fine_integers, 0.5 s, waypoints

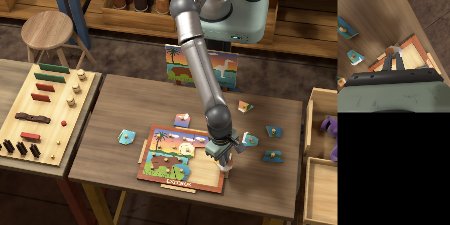R 700 157 70, 10 14 -99, 85 -52 1, 11. Base. Camera 1502 222 1480, -55 -17 -81, -22 97 -5
69993,15739,6992,-26648,-14922,-2357,1081,0,0,0

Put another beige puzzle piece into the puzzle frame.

66754,10044,7002,-22660,-20064,-2108,777,0,18,0
